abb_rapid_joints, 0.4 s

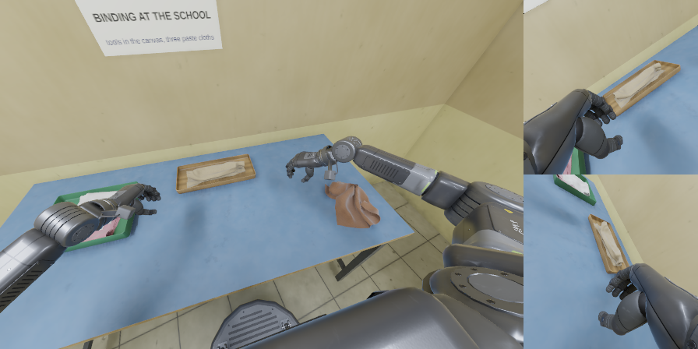R joints 46 64 -55 99 86 -45 -26, 487 -287 157, 13 4 -99, 66 74 11, 35, tips 15 22 124, 21 72 125, 4 72 125, -13 73 122, -28 75 109. L joints 30 59 -40 116 43 -47 41, 484 223 183, 20 -26 -95, -95 20 -25, 29, tips 15 -25 124, 21 -68 125, 4 -68 125, -12 -69 122, -28 -71 109. Torso joints 380. Base. Camera 69 -22 673, 66 -19 -72, -27 -96 0
T_ROB_R: MoveAbsJ [46.0,64.5,-54.7,98.7,86.2,-45.3,-26.5], vmax, fine, tool0;
T_ROB_R: g_MoveTo 34.7;
T_ROB_R: Set_thumb [14.9,22.1,124.0];
T_ROB_R: Set_index [20.8,71.9,125.0];
T_ROB_R: Set_middle [4.1,71.7,125.4];
T_ROB_R: Set_ring [-12.6,72.6,121.9];
T_ROB_R: Set_little [-28.0,74.7,109.2];
T_ROB_L: MoveAbsJ [30.4,59.2,-40.2,115.6,43.5,-46.6,40.5], vmax, fine, tool0;
T_ROB_L: g_MoveTo 28.5;
T_ROB_L: Set_thumb [15.3,-24.7,124.4];
T_ROB_L: Set_index [21.0,-68.2,125.0];
T_ROB_L: Set_middle [4.2,-68.3,125.4];
T_ROB_L: Set_ring [-12.4,-69.0,121.9];
T_ROB_L: Set_little [-27.8,-71.0,109.1];
Set_torso [380.3];
Set_base [0.0,0.0,0.0];

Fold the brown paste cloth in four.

T_ROB_R: MoveAbsJ [47.0,64.6,-52.2,86.1,98.7,-55.9,-56.4], vmax, fine, tool0;
T_ROB_R: g_MoveTo 34.9;
T_ROB_R: Set_thumb [15.0,21.9,124.0];
T_ROB_R: Set_index [20.8,72.0,125.0];
T_ROB_R: Set_middle [4.1,71.8,125.3];
T_ROB_R: Set_ring [-12.6,72.7,121.9];
T_ROB_R: Set_little [-28.0,74.9,109.2];
T_ROB_L: g_MoveTo 28.7;
T_ROB_L: Set_thumb [15.0,-24.9,123.8];
T_ROB_L: Set_index [21.0,-68.0,124.9];
T_ROB_L: Set_middle [3.9,-67.9,125.8];
T_ROB_L: Set_ring [-12.4,-69.1,122.1];
T_ROB_L: Set_little [-27.7,-70.4,109.1];
Set_base [0.0,0.2,0.0];
